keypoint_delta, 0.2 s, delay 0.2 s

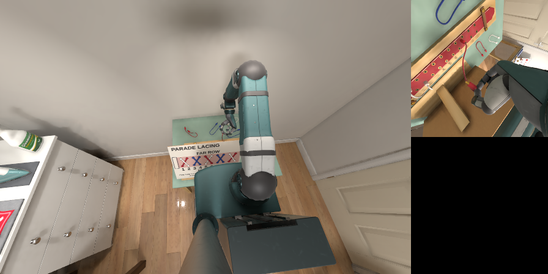R 116 774 409, -58 47 -66, 81 42 -41, 0, tips 17 35 107, 20 48 107, 7 45 62. Base. Head -6 63. Camera 965, 0 89 45, 100 0 0

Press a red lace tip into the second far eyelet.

R388573503545499462558488462t501509495i501493495m500500500 B500500500
